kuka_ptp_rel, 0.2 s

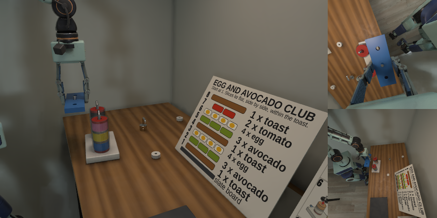R joints -14 -3 -37 131 -2 51 96, 314 -129 208, 0 0 -100, -88 48 1, 58. Torso joints 405. Base. Camera -56 -887 452, 68 65 -34, 69 -73 1

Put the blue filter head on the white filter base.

PTP_REL {A1 0.52, A2 3.04, A3 -0.68, A4 -2.51, A5 2.32, A6 0.14, A7 -2.19}
GRIP(45.2)
